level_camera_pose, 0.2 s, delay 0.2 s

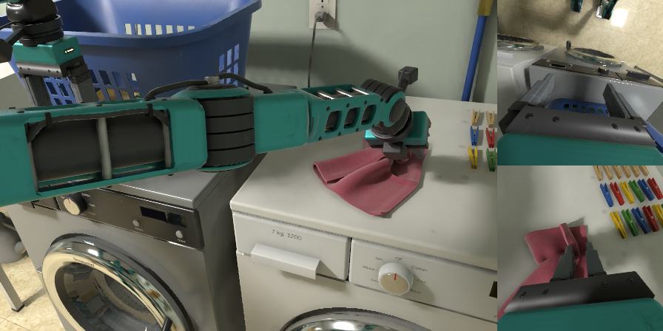R 272 415 682, 48 72 51, 84 -21 -50, 24. L -325 272 639, 0 100 0, -91 0 42, 94. Camera 1296, -4 53 85, 100 8 0
R568604421548572551584479450024 L419568410500600500409500542094

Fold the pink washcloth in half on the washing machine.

R569596417548571551584479449024
